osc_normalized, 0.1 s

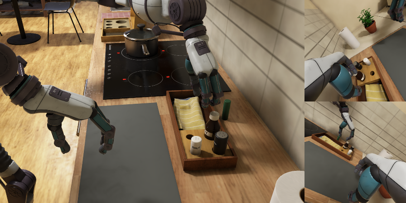R 573 -170 1053, 9 3 -100, 96 26 10, 68, tips 21 13 154, 30 102 155, 6 102 154. L 820 102 1055, 11 7 -99, -54 84 0, 44, tips 21 -26 154, 30 -90 154, 5 -90 155. Base. Camera 840 -619 1483, -19 82 -53, 97 23 0

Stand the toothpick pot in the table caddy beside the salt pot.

[0.000, 0.000, 0.000, 0.000, 0.000, 0.000, -0.15, 0.000, 0.000, 0.000, 0.000, 0.000, 0.000, 0.000, 0.000, 0.000, 0.044, 0.071, -0.015, -0.009, 0.017, -0.043, 0.26, 0.000, 0.000, 0.000, 0.000, 0.000, 0.000, 0.000, 0.000, 0.000, 0.000, 0.000, 0.000]
